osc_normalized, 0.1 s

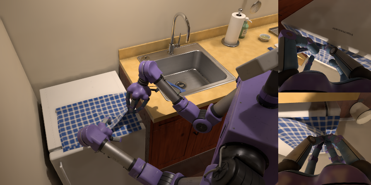R 584 -128 953, 19 33 -92, -9 94 32, 0, tips 0 -9 180, 14 1 181, 2 11 181, -12 -3 182. L 650 55 878, 14 -55 -82, -19 80 -57, 55, tips 0 0 179, 34 0 132, 0 -74 179, -34 0 132. Camera 152 626 1935, 33 -64 -70, -89 -46 0

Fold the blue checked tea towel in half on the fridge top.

[0.000, 0.000, 0.000, 0.000, 0.000, 0.000, 1.00, 0.000, 0.000, 0.000, 0.000, 0.000, 0.000, 0.000, 0.000, 0.000, 0.000, 0.000, 0.000, -0.002, -0.004, -0.002, 0.000, 0.000, 0.000, 0.44, 0.000, 0.000, 0.000, 0.000, 0.000, 0.000, 0.000, 0.000, 0.000, 0.000, 0.000, 0.000]
